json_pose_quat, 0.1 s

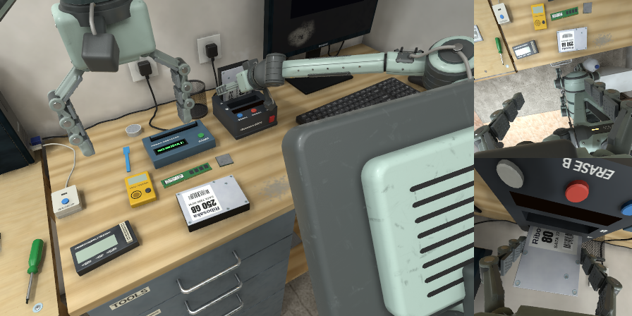R 845 -169 98, 82 0 -57, 0 100 0, 101. L 445 184 330, 0 0 -100, 0 -100 0, 116. Camera 97 219 579, 66 -33 -68, -48 -88 -4
{"right": {"position": [0.845, -0.169, 0.098], "rotation": [0.465, -0.001, 0.885, 0.000], "gripper": 0.101}, "left": {"position": [0.445, 0.184, 0.330], "rotation": [0.001, 1.000, 0.000, 0.000], "gripper": 0.116}}

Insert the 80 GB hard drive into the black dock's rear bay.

{"right": {"position": [0.845, -0.170, 0.087], "rotation": [0.463, 0.000, 0.887, -0.001], "gripper": 0.088}}
